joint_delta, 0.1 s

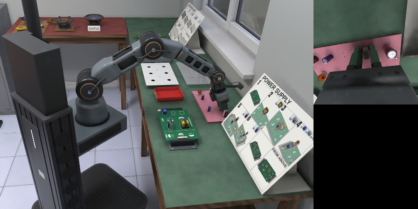R joints 38 50 72 -1 38 2, 559 -388 37, 26 -21 -94, -63 -78 0, 23. Torso joints 402. Base. Camera -571 -924 790, 64 55 -53, 67 -74 5

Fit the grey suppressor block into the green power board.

R500502498500501499477
